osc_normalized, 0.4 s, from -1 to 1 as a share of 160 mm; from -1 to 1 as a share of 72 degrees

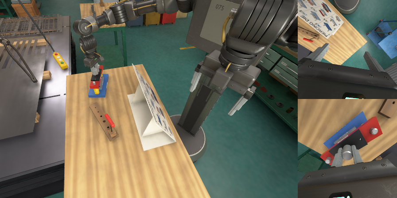R 475 -591 985, 0 0 -100, 92 39 0, 28. L 511 131 1336, -1 0 -100, 0 100 0, 110. Base. Camera 844 169 1635, -52 -40 -76, -67 74 6

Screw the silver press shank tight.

[0.002, -0.002, -0.004, 0.000, 0.000, 0.000, 0.22, 0.000, 0.000, 0.000, 0.000, 0.000, 0.000, -1.00, 0.000, 0.000, 0.000]
